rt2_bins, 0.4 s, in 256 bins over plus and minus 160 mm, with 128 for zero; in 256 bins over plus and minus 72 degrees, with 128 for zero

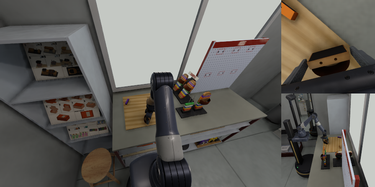R 497 -50 50, 0 0 -100, -84 55 0, 110. Base. Head -12 43. Camera 23 136 843, 72 -15 -68, -20 -98 0

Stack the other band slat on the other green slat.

0 128 128 128 128 128 128 60 128 128 128 128 128
